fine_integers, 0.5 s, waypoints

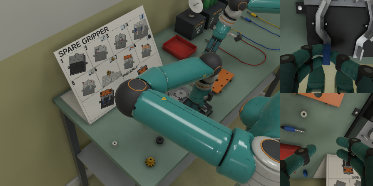R 471 -208 138, 14 29 -95, -44 88 20, 32, tips 0 -25 145, 12 24 147, -12 24 147. L 337 29 84, 1 3 -100, -2 -100 -3, 6, tips 0 12 145, 12 -11 146, -12 -11 147. Base. Camera 43 638 915, 45 -48 -75, -71 -71 3
47076,-20811,13816,-6301,28432,3716,3233,0,-2522,14514,1151,2398,14656,-1151,2444,14710,33737,2901,8448,-31124,268,-118,603,0,1211,14496,1152,-1124,14625,-1151,-1081,14654,0,0,0

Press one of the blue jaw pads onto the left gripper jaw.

47083,-20807,13804,-6302,28434,3718,3283,0,-2512,14516,1151,2408,14651,-1151,2454,14704,33754,2812,7230,-31126,267,-120,0,0,-773,13476,1152,425,13882,-1151,602,13947,-6,21,3
